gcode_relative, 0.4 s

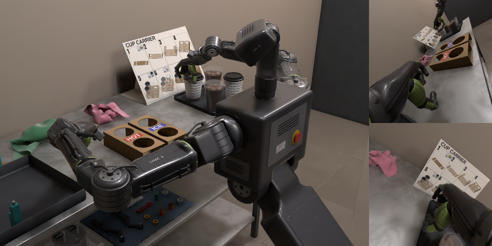R 594 -272 140, 14 8 -99, 99 -6 14, 29, tips 16 16 107, 16 78 107, 7 43 74, -10 40 66, -22 39 60. L 460 324 111, 20 -31 -93, -50 79 -37, 30, tips 16 -16 107, 16 -78 108, 6 -43 74, -10 -40 66, -21 -39 60. Base. Camera -650 1088 842, 61 -66 -44, -74 -67 0

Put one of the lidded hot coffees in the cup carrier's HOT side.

T1 G91 G1 X42.7 Y-82.1 Z23.1 A-2.5 B6.3 C-21.4 S28.8
